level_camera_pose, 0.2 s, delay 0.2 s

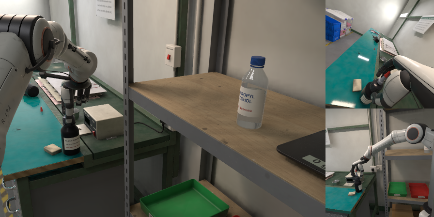R -351 456 1092, -14 99 6, -30 -10 95, 58, tips 21 27 176, 34 106 178, 9 107 177, -14 57 94, -30 55 84. Camera 625, 1 36 93, 100 -3 0
R412614523486599506470490595058t500500500i500500500m500500500r500500500l500500500

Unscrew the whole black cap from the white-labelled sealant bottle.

R412614523477597507494491599058i500501499m500501500
